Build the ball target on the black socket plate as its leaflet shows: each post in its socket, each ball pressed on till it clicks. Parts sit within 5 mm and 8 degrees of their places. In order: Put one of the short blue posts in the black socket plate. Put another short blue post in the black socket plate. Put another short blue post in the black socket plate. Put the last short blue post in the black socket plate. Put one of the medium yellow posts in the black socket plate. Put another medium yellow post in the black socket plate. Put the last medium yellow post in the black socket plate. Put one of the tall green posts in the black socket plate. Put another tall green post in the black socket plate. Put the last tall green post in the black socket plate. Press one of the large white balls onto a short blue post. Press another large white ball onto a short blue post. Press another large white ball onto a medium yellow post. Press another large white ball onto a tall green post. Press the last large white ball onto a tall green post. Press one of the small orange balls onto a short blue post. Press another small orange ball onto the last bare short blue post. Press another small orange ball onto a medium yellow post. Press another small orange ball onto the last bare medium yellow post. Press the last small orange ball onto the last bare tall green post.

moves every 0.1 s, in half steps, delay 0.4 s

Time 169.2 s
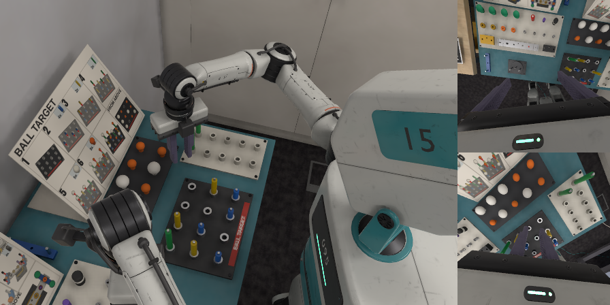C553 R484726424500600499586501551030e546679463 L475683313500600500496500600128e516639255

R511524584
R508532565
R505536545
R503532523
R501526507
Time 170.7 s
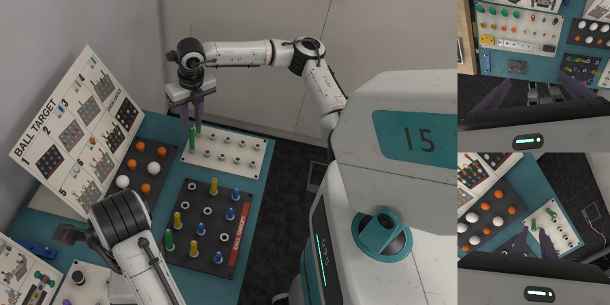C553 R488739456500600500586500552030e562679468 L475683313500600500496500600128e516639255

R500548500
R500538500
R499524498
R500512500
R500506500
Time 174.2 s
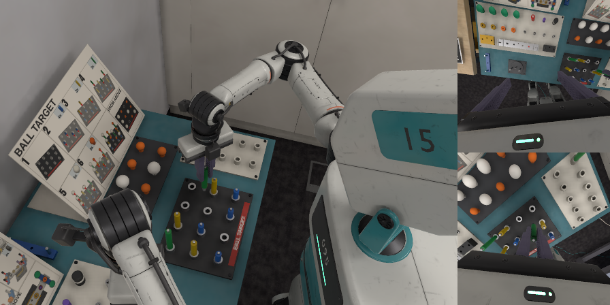C553 R500739409500600501586500552015e550680464 L475683313500600500496500600128e516639255

R500512500
hold
R498502501
hold
R500500500
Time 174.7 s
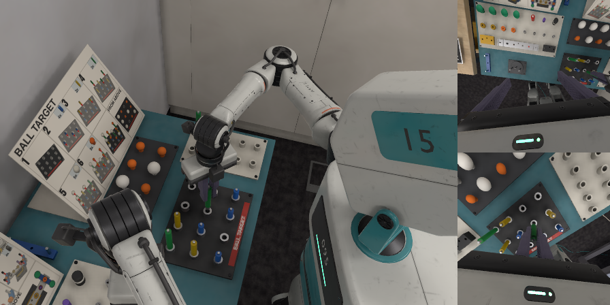C553 R502745401500600500586500552015e545683462 L475683313500600500496500600128e516639255

hold
R500500500
R500504503
R500510503
R501510502
R500510500
R500510500
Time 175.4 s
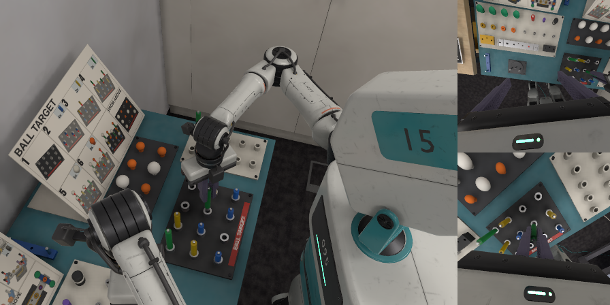C553 R502746401500600500586500552015e545683462 L475683313500600500496500600128e516639255

R500510500
R500508500
R498508501
R498510501
R500510500
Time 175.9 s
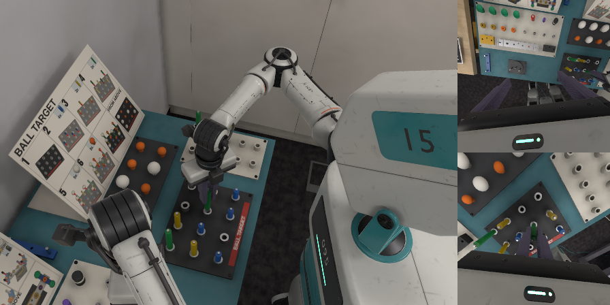C553 R502749401500600500586500552015e545684462 L475683313500600500496500600128e516639255

R500510500
R500508500
R498508501
R498508501
hold
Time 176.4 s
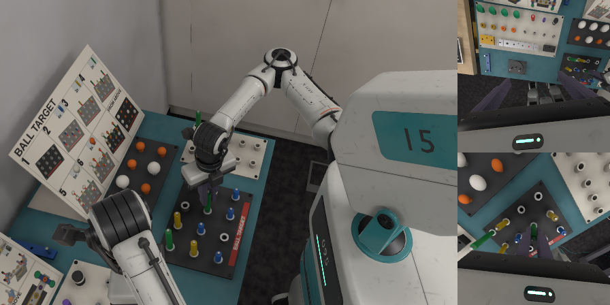C553 R502751401500600500586500552015e545685462 L475683313500600500496500600128e516639255

hold
hold
R498500501
hold
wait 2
R500500500500500500515
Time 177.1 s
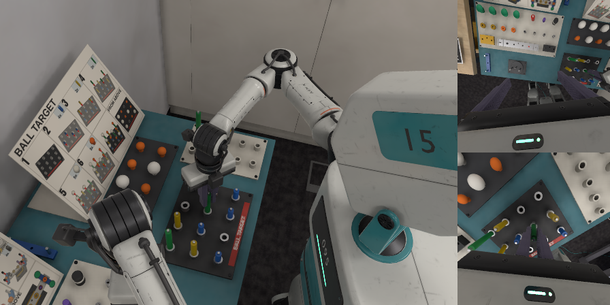C553 R502753401500600500586500552015e545685462 L475683313500600500496500600128e516639255

hold
hold
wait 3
R500498500
R500488500
R500474500
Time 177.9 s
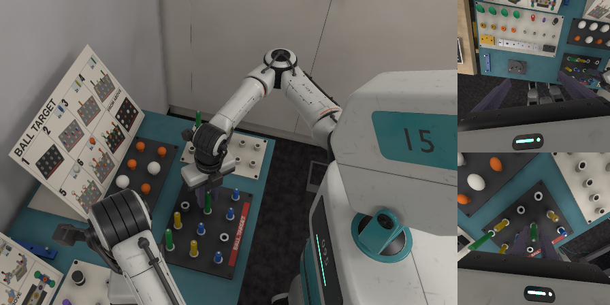C553 R502753401500600500586500552030e545685462 L475683313500600500496500600128e516639255

R500456500
R499442506
R497430515
R495432535
R493450565
R490470587
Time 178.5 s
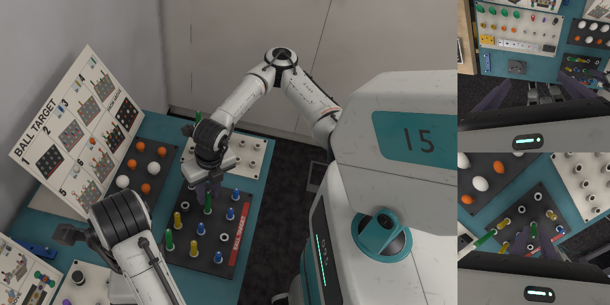C553 R502747401500600500586500552030e545684462 L475683313500600500496500600128e516639255

R488482597
R486488598
R486492598
R486494598
R488498600
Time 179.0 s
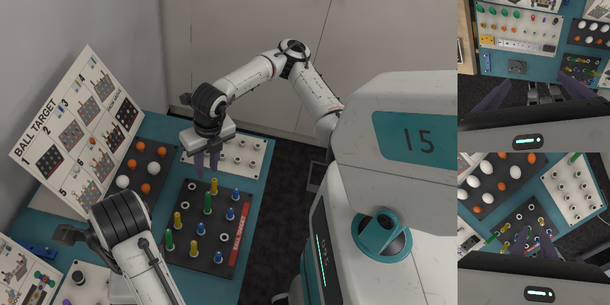C553 R500731417500600499586500552030e557679466 L475683313500600500496500600128e516639255

R488502600
R486504598
R487506595
R486512591
R488518581
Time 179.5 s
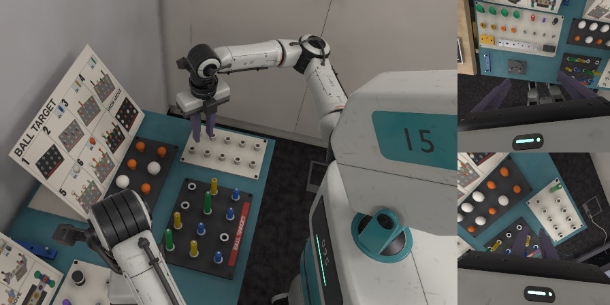C553 R497730442501600499586500552030e565678468 L475683313500600500496500600128e516639255

R492522563504502502500
R494524543
R496526521
R498522507
R500514500
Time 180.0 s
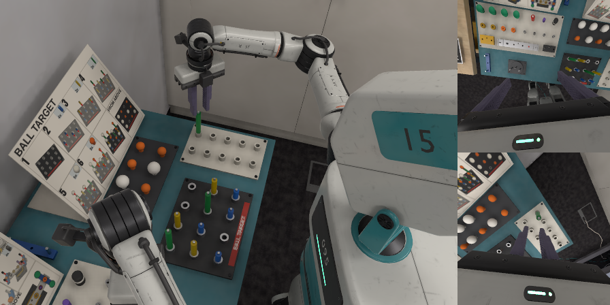C553 R494732467501600499586500552030e567678469 L475683313500600500496500600128e516639255

R499506498
hold
hold
R497514500
R497528500
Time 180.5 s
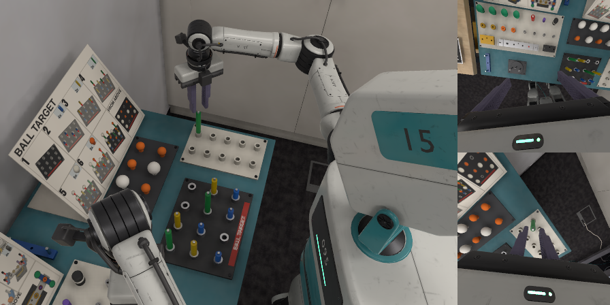C553 R493738473500600500586500551030e568678469 L475683313500600500496500600128e516639255

R499542498
R500552500
R500548500
R500538500498498501500
R500526500
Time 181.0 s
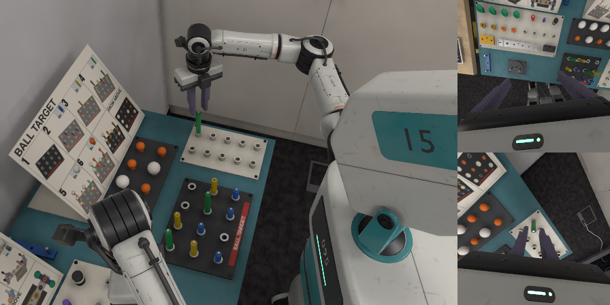C553 R492741473500600500586500551030e567678469 L475683313500600500496500600128e516639255

R500514500500500500500
hold
hold
R500500500
hold
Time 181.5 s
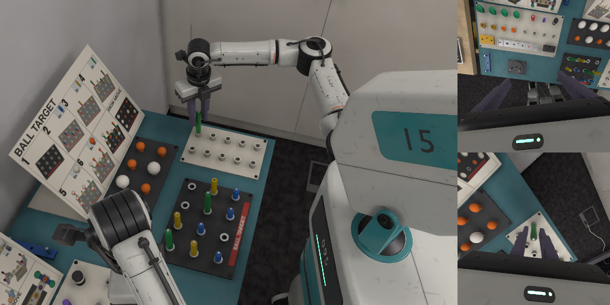C553 R492753473500600500586500552030e567679469 L475683313500600500496500600128e516639255

R500500500500500500470
hold
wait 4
R500498500
R500488500
R499474498
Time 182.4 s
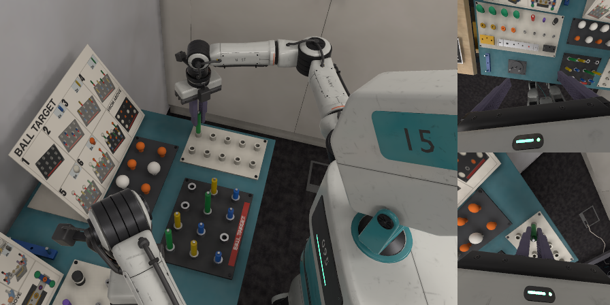C553 R492753473500600500586500552015e567679469 L475683313500600500496500600128e516639255

R500460487
R499450473
R497454446
R497464420
R498474404
R497480397
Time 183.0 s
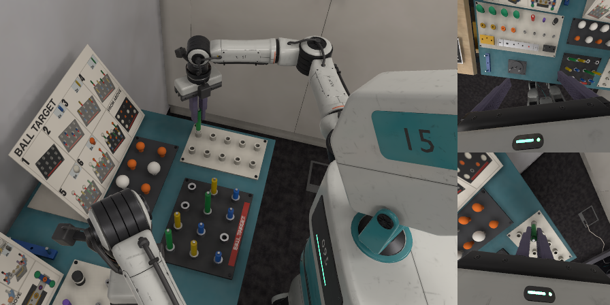C553 R492748472500600500586500552015e567679469 L475683313500600500496500600128e516639255

R496486396e467500493 Le498500501
R495494394e463500492
R496502398e458506490
R499512409e457508488
R498518427
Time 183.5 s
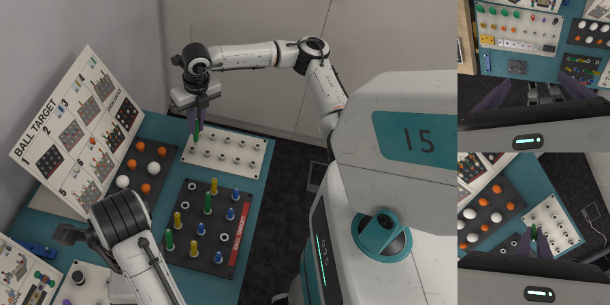C553 R491739450500600501586500552015e564679468 L475683313500600500496500600128e516639255

R497524446
R499528467
R500524490
R499516498
R500510500
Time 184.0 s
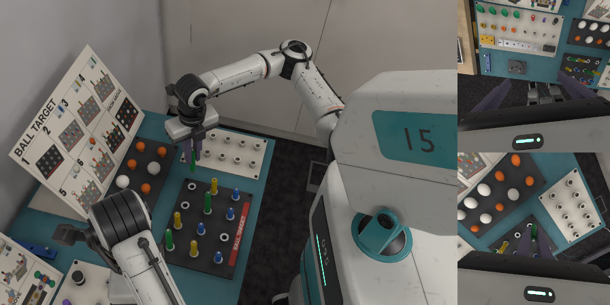C553 R490740425500600501586500551015e553680465 L475683313500600500496500600128e516639255

hold
hold
hold
R500502500
R498506501
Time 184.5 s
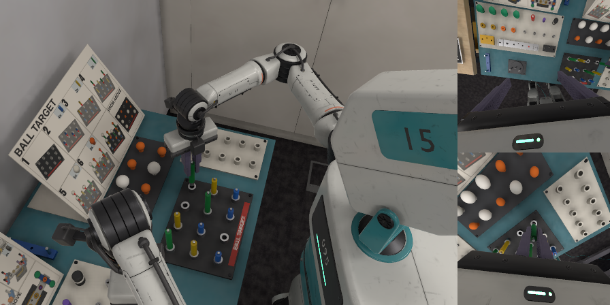C553 R490746420500600500586500552015e551682465 L475683313500600500496500600128e516639255

R500508503
R498508501
R498510501
R500510500
R500510500
R500510500
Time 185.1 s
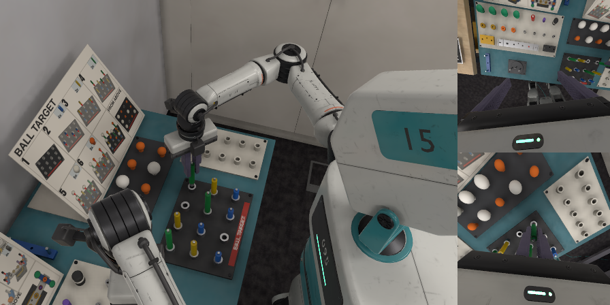C553 R490747421500600500586500552015e551682465 L475683313500600500496500600128e516639255

R500508500
R500508500
R500510500
R500510500
R500508500
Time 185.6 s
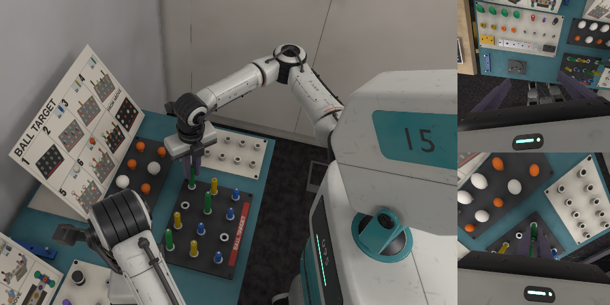C553 R490750421500600500586500552015e551683465 L475683313500600500496500600128e516639255

R500508500
R500508500
hold
hold
R500500500
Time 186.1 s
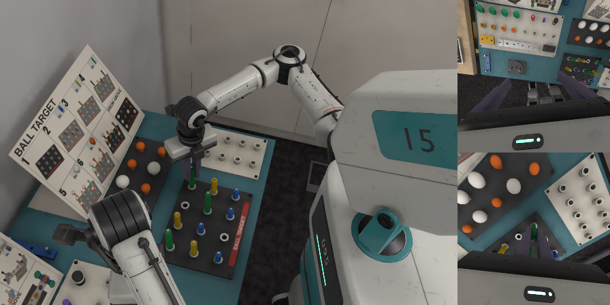C553 R490753421500600500586500552015e551683465 L475683313500600500496500600128e516639255

hold
hold
hold
R500500500500500500537
hold
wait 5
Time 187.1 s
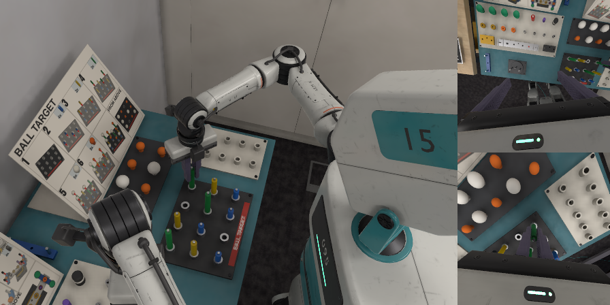C553 R490753421500600500586500552021e551684465 L475683313500600500496500600128e516639255

R500494500
R500484500
R500466500
R500452500
R491442505
R478440510
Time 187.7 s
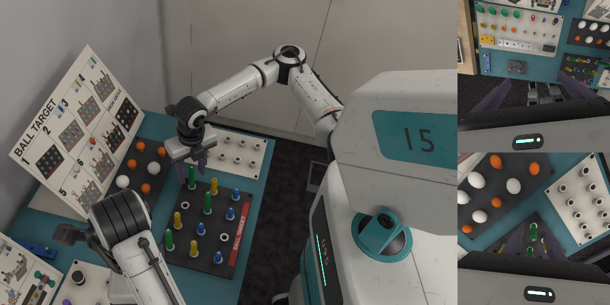C553 R490751421500600500586500552052e551683465 L475683313500600500496500600128e516639255

R455464521
R433496531
R424520536
R424534536
R431542532
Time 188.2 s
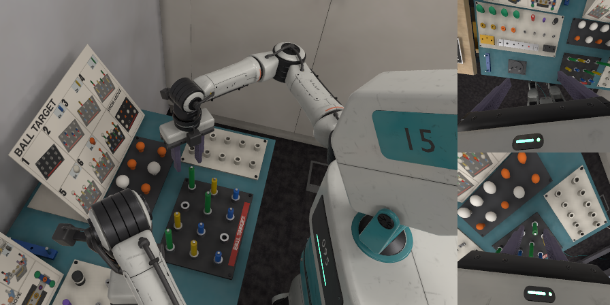C553 R485738423500600500586500552052e547681463 L475683313500600500496500600128e516639255

R440546528
R455548521
R470546514
R485538510
R494528505
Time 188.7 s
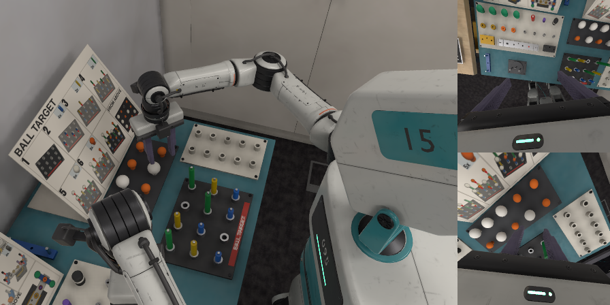C553 R467745432501600500586499552052e538684458 L475683313500600500496500600128e516639255

R498518501
R500508500
R500504500
hold
hold
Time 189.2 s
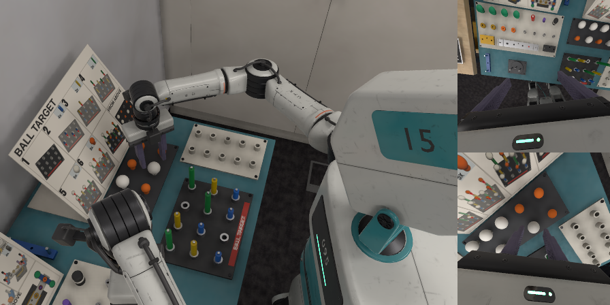C553 R461755435500600500586500552052e533688455 L475683313500600500496500600128e516639255

R500514500
R500530500
R500540500
R500540500
R500530500
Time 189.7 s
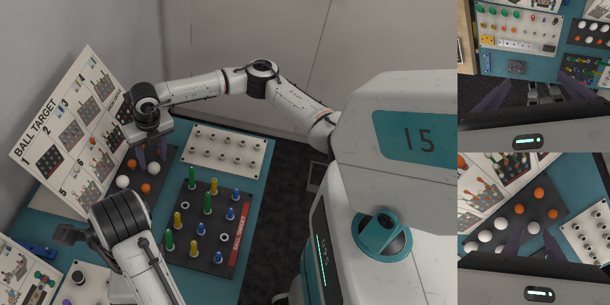C553 R461756434500600500586500552052e533688455 L475683313500600500496500600128e516639255

R499516498
hold
R500502500
hold
hold
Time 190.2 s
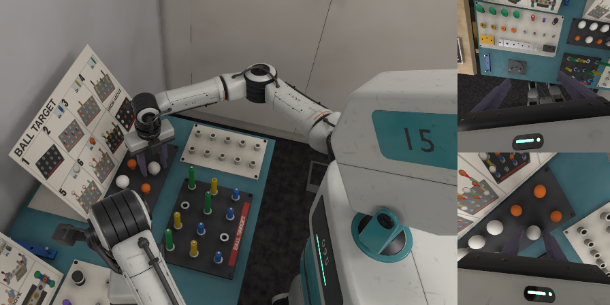C553 R461766435500600500586500552052e533691454 L475683313500600500496500600128e516639255

R500500500500500500460
R500500500500500500460
R500500500500500500460
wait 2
R500500500500500500463
R500498500
R500488500
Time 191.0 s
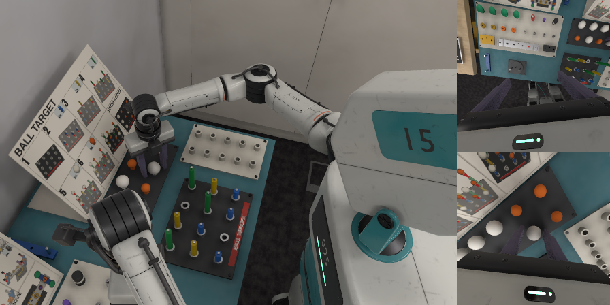C553 R461766435500600500586500552037e533691454 L475683313500600500496500600128e516639255

R503476497
R512464483e506480508
R522458467
R537458450
R547458437
R552460427
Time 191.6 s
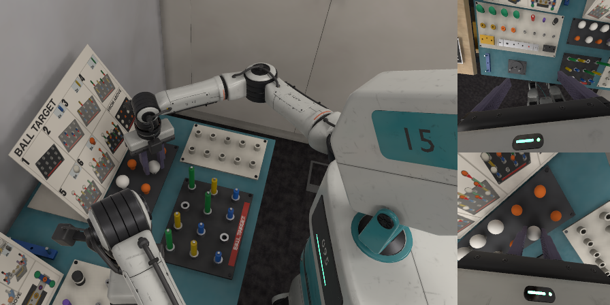C553 R461764434500600500586500552036e533691455 L475683313500600500496500600128e516639255

R556464422
R557468421
R557470418
R557472418
R559474417
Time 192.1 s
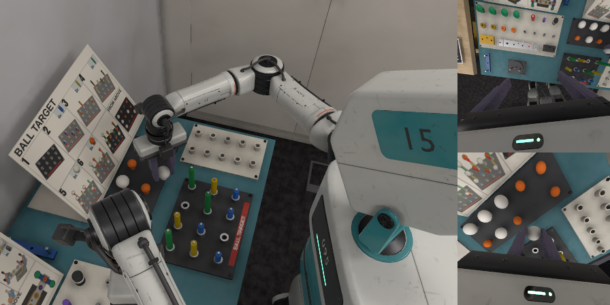C553 R471752420499600501586500552036e537686457 L475683313500600500496500600128e516639255

R559476417
R559480417
R558484415e459498468
R558488415e454496462
R557496421
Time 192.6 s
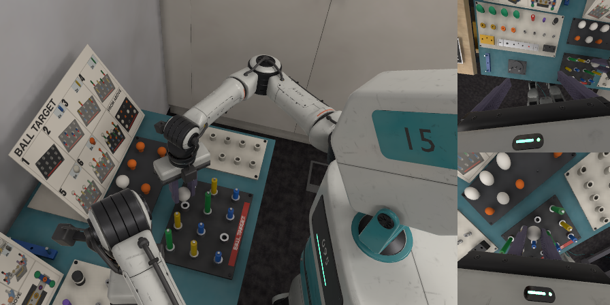C553 R487744397499600501586500552036e534686456 L475683313500600500496500600128e516639255

R552504427
R541514442497500500500
R530526458
R518528478
R507524492499500498500
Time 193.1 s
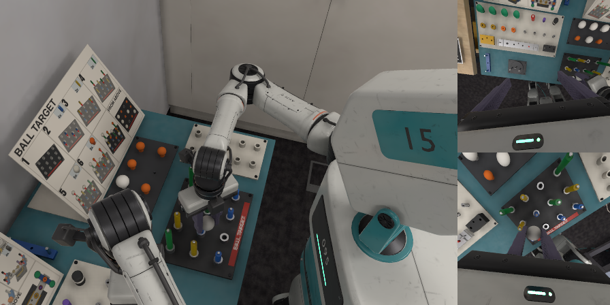C553 R505740373499600501586500552036e519686443 L475683313500600500496500600128e516639255

R500516497
R498510501
hold
hold
hold
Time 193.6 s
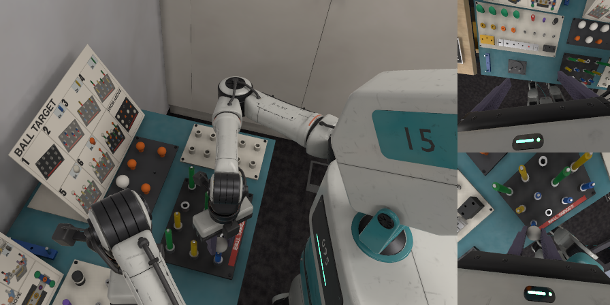C553 R510746365500600500586500552036e517689439 L475683313500600500496500600128e516639255

R500502500
R500506500
R500510500
R497510500
R497508500
R500508500
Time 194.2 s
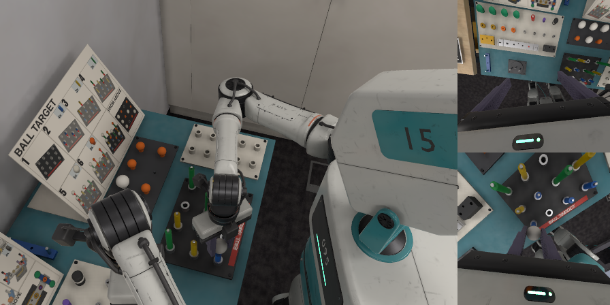C553 R510748365500600500586500552036e517690439 L475683313500600500496500600128e516639255

R501510502
R501510502
R500510500
R500508500
R500508500
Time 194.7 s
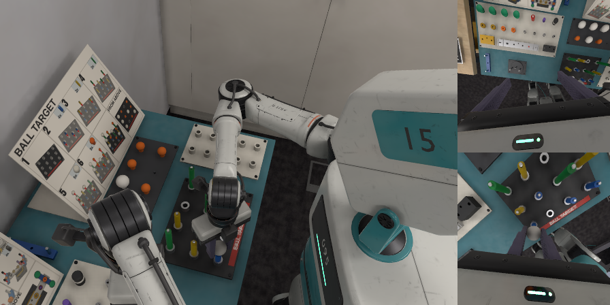C553 R510751365500600500586500552036e517692439 L475683313500600500496500600128e516639255

R500510500
R500510500
hold
hold
R498500501
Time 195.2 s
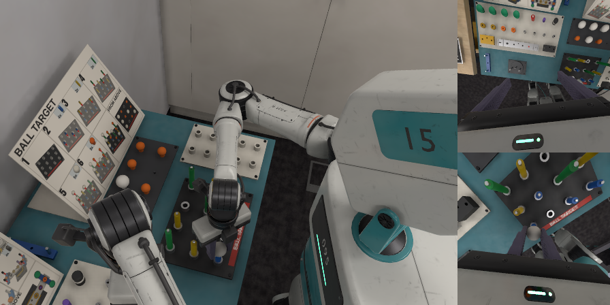C553 R510752365500600500586500552036e518693439 L475683313500600500496500600128e516639255

hold
hold
hold
R500500500501500502516
hold
R500500500500500500500
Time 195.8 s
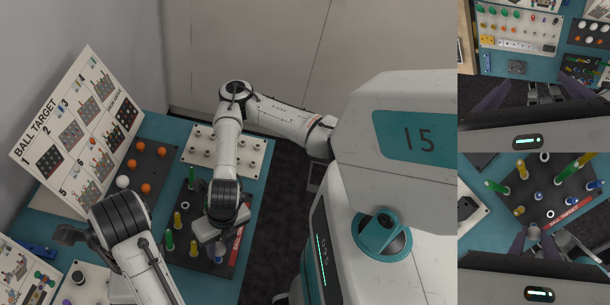C553 R510752365500600500586500552036e518693439 L475683313500600500496500600128e516639255

hold
hold
hold
R500498500
R500492500
R500478500
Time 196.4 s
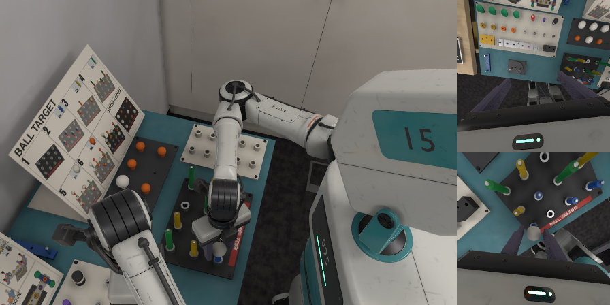C553 R510752365500600500586500552052e518693439 L475683313500600500496500600128e516639255

R497458503
R484448513
R461454531
R441466548
R428476558
R422486563
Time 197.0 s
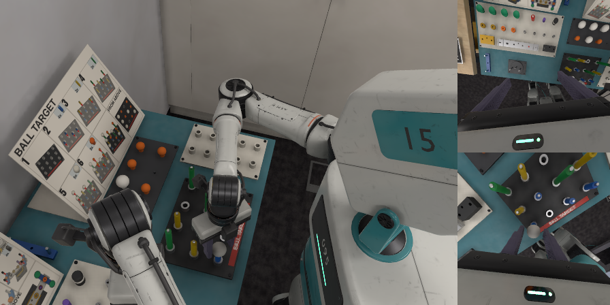C553 R510747365500600500586500552052e517690439 L475683313500600500496500600128e516639255

R420494564
R420498564
R420500564
R420504564
R421508561
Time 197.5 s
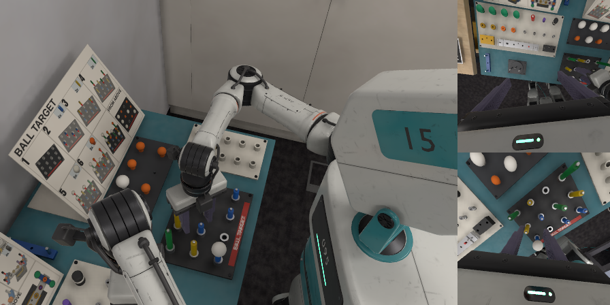C553 R494738378501600500586500552052e522685446 L475683313500600500496500600128e516639255

R421512561
R421516561
R421518561
R422522560
R424528558
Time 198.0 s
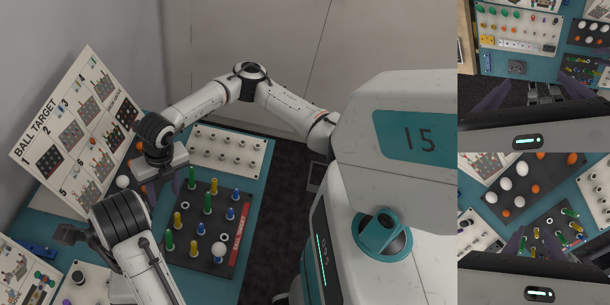C553 R472739396501600499586500552052e524685448 L475683313500600500496500600128e516639255

R430532553
R439536546
R455540533
R471540521
R485534510
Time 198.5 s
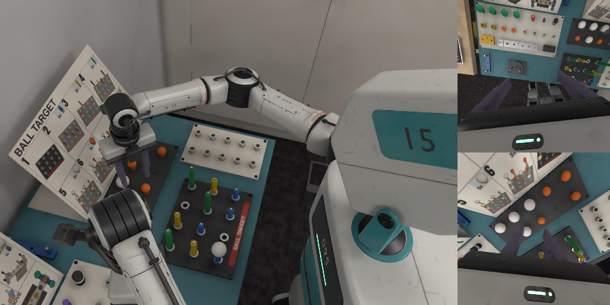C553 R449745415501600499586500552052e517685440 L475683313500600500496500600128e516639255

R494524502
R499514498
R499508498
hold
hold
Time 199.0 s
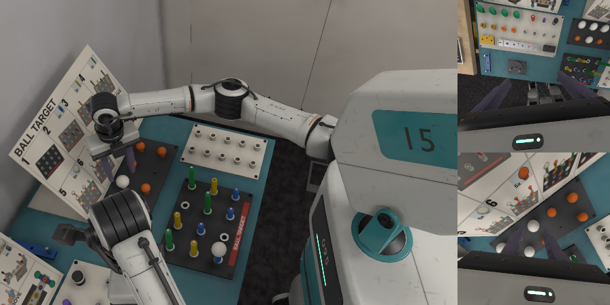C553 R440754422501600499586500552052e514688435 L475683313500600500496500600128e516639255

hold
R500514500
R500530503
R498540501
R500540500
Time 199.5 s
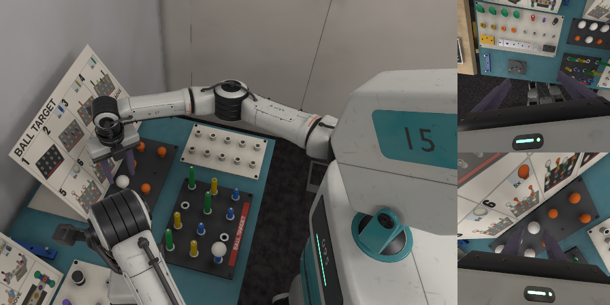C553 R440756421500600500586500552052e514688435 L475683313500600500496500600128e516639255

R500530500
R500516500
hold
hold
hold
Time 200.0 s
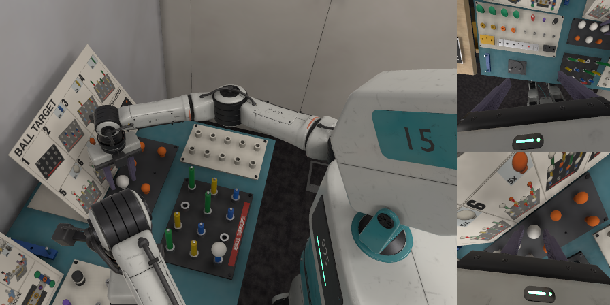C553 R440765422500600500586500552052e514692434 L475683313500600500496500600128e516639255

R500500500500500500460
R500500500500500500460
R500500500500500500460
R500500500500500500460
R500500500500500500490
R500500500500500500490
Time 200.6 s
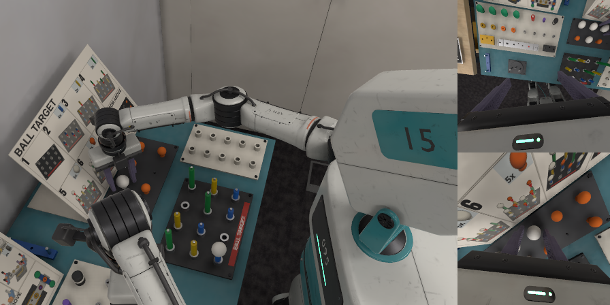C553 R440766422500600500586500552046e514693434 L475683313500600500496500600128e516639255

R500494500500500500490
R500482500
R503466500
R507450499
R522438498
R545434495
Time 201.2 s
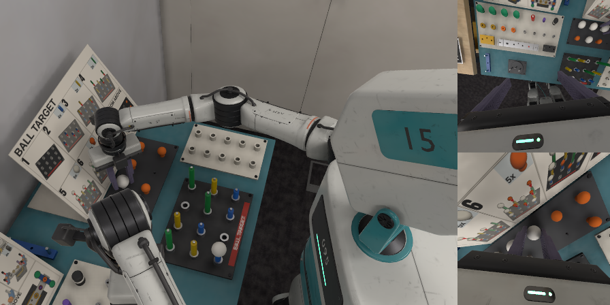C553 R440765422500600500586500552036e514692434 L475683313500600500496500600128e516639255

R563436493
R578442491
R588450491
R592456490
R594460489
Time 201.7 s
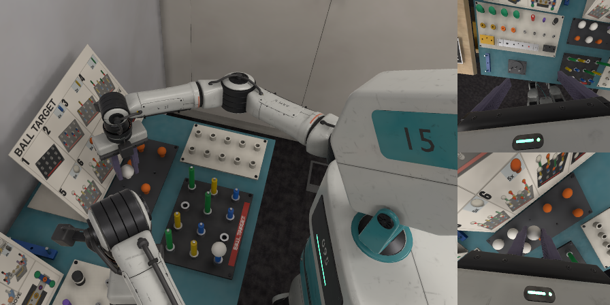C553 R447750421499600500586501552036e518687441 L475683313500600500496500600128e516639255

R597466489
R599472490e558480538
R599478490
R601482488
R601488488
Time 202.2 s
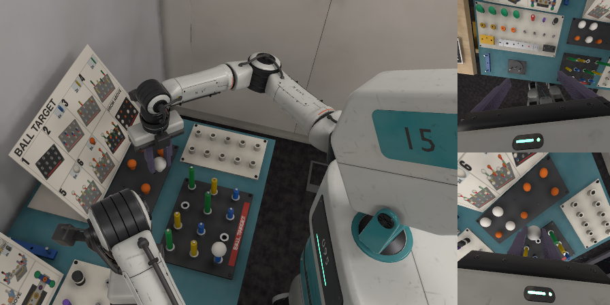C553 R471737418499600500586501552036e533683456 L475683313500600500496500600128e516639255

R601498488
R601506488
R595518491
R585534491
R565546492
